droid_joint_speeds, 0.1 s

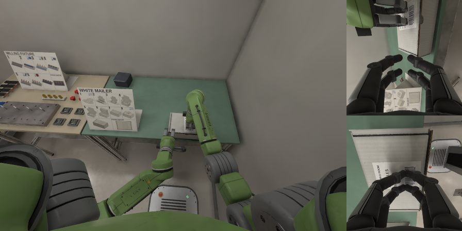R joints -16 -5 57 51 46 -129 -117, 514 -73 965, 1 0 -100, -100 1 -1, 0, tips 19 -2 145, 18 7 146, -18 7 146, -18 -3 145. L joints -50 -55 50 102 -27 -71 76, 417 46 1026, 85 -2 -53, -53 7 -85, 9, tips 19 14 146, 18 -12 146, -18 -12 146, -18 16 144. Torso joints 838. Base. Head 4 56. Camera 106 6 1673, 55 4 -83, 7 -100 0

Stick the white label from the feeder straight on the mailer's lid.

[0.01, 0.01, -0.18, 0.04, -0.12, 0.19, -0.14, 1.00, 0.000, 0.000, 0.000, 0.000, 0.000, 0.000, 0.000, 0.000, 0.000, 0.000, 0.000, 0.000, 0.05, 0.03, 0.00, -0.03, 0.03, 0.04, -0.06, 0.93, 0.000, 0.000, 0.000, 0.000, 0.000, 0.000, 0.000, 0.000, 0.000, 0.000, 0.000, 0.000, 0.000, 0.000, 0.000, 0.00, 0.00, 0.00]
